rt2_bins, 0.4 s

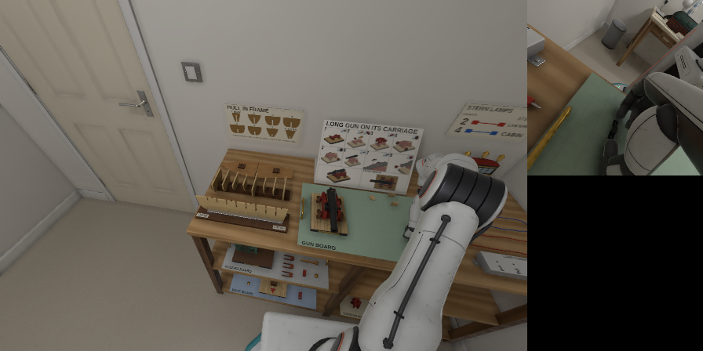R 505 -357 791, 0 -1 -100, -100 6 0, 26, tips 23 34 154, 24 99 156, 9 62 105, -14 57 93, -30 55 85. Base. Camera 23 166 1538, 71 9 -70, 13 -99 0

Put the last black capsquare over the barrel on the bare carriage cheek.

0 128 128 127 128 128 128 223 129 134 128 129 124 128 128 128 128 128 128 128 128 128 128 128 128 128
